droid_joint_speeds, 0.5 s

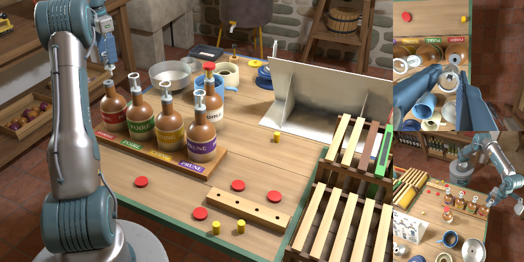R joints -11 38 59 0 83 55, 679 125 294, 0 0 -100, 69 72 0, 34. Torso joints 89. Base. Camera -410 -293 829, 79 9 -61, 8 -100 -4

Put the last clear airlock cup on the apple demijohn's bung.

[-0.04, -0.05, 0.17, 0.00, -0.12, 0.04, 0.73, 0.000, 0.000, 0.000, 0.000]
